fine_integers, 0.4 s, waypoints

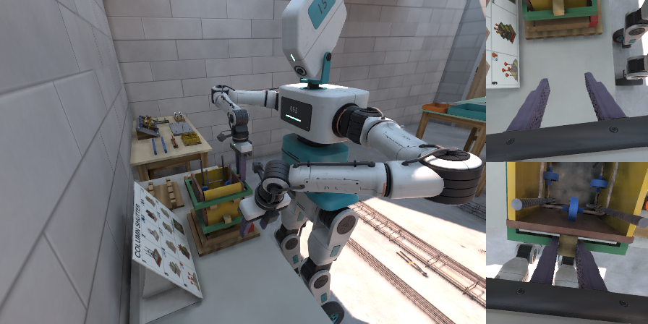R 346 -76 959, 2 0 -100, 3 -100 0, 27. L 428 241 960, 5 -42 -91, -99 -12 0, 60. Base. Camera 632 719 1439, -32 -84 -44, -93 37 -3
34610,-7563,95946,-31398,-398,-303,2679,42786,24124,95950,21016,-18682,4655,5965,0,0,0

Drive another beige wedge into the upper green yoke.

34528,-7563,95881,-31395,-393,-251,3779,42775,24123,95960,21015,-18686,4662,5965,-6,1,-8
